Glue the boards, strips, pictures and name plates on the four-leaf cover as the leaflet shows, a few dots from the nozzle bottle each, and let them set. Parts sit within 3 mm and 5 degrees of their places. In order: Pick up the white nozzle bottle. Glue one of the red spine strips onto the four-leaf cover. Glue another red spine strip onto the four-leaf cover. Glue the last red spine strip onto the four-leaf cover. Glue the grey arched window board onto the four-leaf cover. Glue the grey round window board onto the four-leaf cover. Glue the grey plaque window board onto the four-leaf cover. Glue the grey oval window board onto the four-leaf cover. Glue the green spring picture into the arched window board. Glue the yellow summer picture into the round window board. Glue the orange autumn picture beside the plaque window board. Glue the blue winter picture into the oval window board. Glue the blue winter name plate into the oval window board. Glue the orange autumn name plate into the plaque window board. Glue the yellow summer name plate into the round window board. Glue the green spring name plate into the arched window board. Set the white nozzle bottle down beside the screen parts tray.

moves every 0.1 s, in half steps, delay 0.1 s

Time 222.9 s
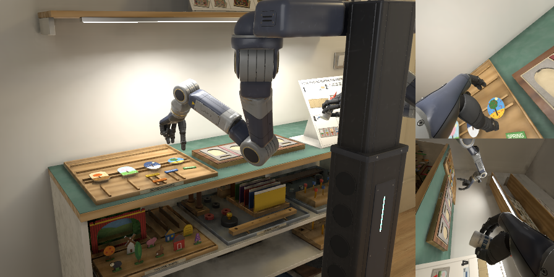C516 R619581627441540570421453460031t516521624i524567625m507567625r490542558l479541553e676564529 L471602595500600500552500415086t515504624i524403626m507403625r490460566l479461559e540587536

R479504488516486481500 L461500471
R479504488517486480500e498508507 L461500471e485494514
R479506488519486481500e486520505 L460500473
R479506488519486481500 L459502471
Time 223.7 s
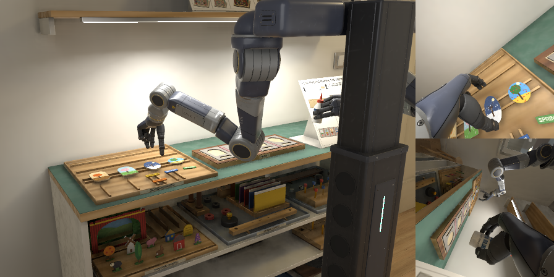C516 R609584623437539568424490436031t516521624i523567625m507567625r490542558l479541553e677564533 L453603583500600500552500415086t515504624i524403626m507403625r490460566l479461559e530584542

R463514480515486484500 L459502471
R449522471510486490500e496510508 L458502474
R438528466505488496500 L458502474
R433532463502488499500 L460504473
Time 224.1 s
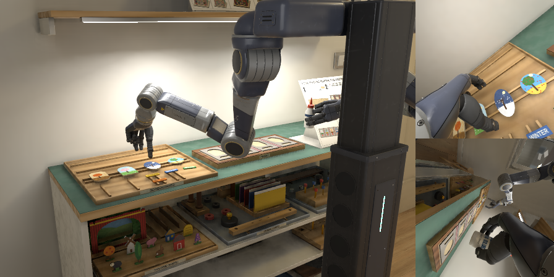C516 R598589618434538564430501428031t516521624i523567625m507568625r490542558l479541553e677566535 L444603578500600500552500415086t515504624i524403626m507403625r490460566l479461559e523583544

R433534463500488500500 L461506471e473488510
R437540465498490501500 L463512473
R442544468498490501500 L465516476
R462550479500492500500 L470522480
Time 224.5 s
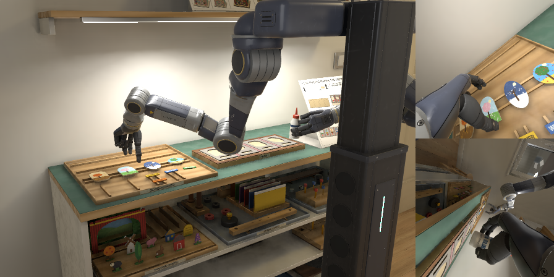C516 R583598610429538559437501423031t516521624i523567625m507568625r490542558l479541553e674570537 L435606572500600500552500415086t515504624i524403626m507403625r490460566l479461559e517581545

R482554489e497510512 L478524484
R495548494 L485520486
R500536497 L490514490
R502520499
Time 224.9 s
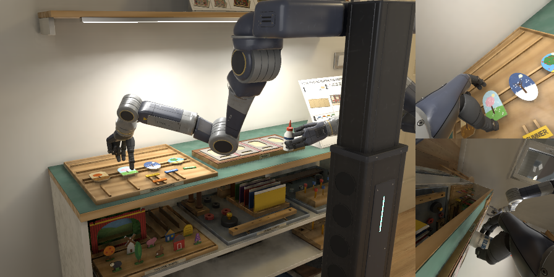C516 R581608609428538558438501422031t516521624i523567626m507568625r490542558l479541553e673572539 L431611570500600500552500415086t515504624i524403626m507403625r490460566l479461559e515581544

Rt498507499 L499502498
hold
hold
hold
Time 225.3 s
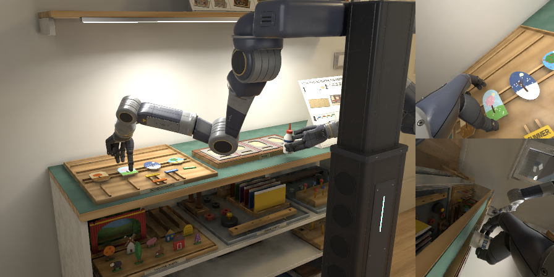C516 R581609609428538558438501422031t514521624i523567625m507568625r490542558l479541553e673572539 L431611570500600500552500415086t515504624i524403626m507403625r490460566l479461559e515581544

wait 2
L502498499
hold
L502498499
hold
L502498499
hold
R502502499t501508499
R502506499
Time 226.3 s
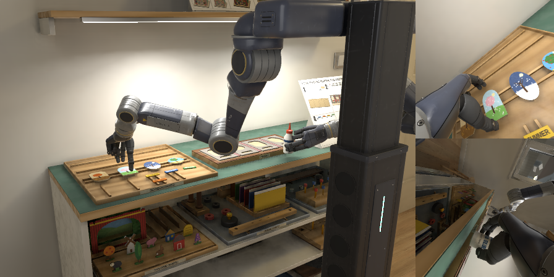C516 R581610609428538558438501422031t514521624i523567625m507568625r490542558l479541553e673572539 L431611570500600500552500415086t515504624i524403626m507403625r490460566l479461559e515581544

R500508497
R500508497
R500506500
hold
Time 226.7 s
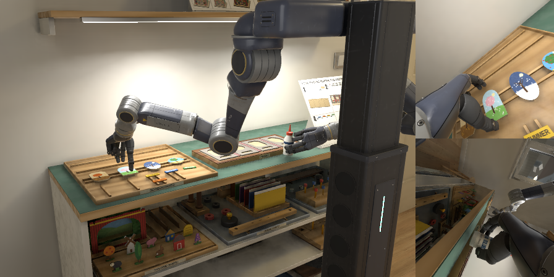C516 R581611609428538558438501422031t515521624i523567626m507568625r490542558l479541553e673572539 L431611570500600500552500415086t515504624i524403626m507403625r490460566l479461559e515581544

R500502497
hold
R502502499
R502502499
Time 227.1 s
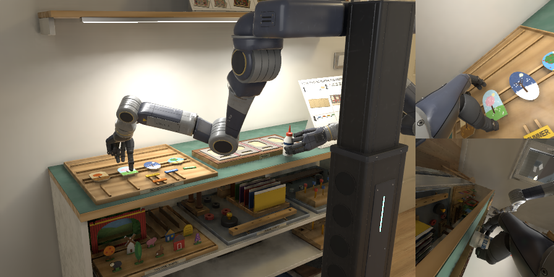C516 R581612609428538558438501422031t515521624i523567626m507568625r490542558l479541553e672572539 L431611570500600500552500415086t515504624i524403626m507403625r490460566l479461559e515581544

R500502497
R500502497
R502502499
hold
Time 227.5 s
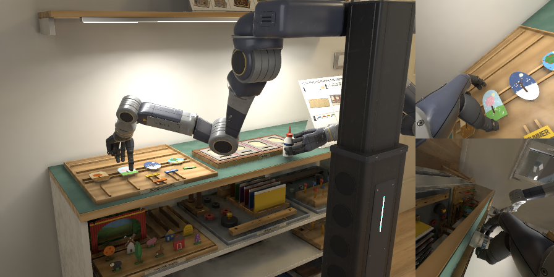C516 R581613609428538558438501422031t515521624i523567626m507568625r490542558l479541553e672573539 L431611570500600500552500415086t515504624i524403626m507403625r490460566l479461559e515581544

R502502499
hold
R500502497
R502502499
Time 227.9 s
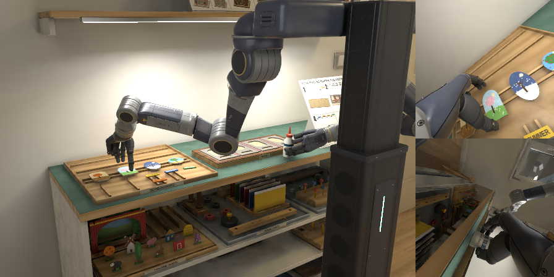C516 R581613609428538558438501422031t515521624i523567626m507568625r490542558l479541553e672573539 L431611570500600500552500415086t515504624i524403626m507403625r490460566l479461559e515581544

R502502499
R500502497
R500502497
hold
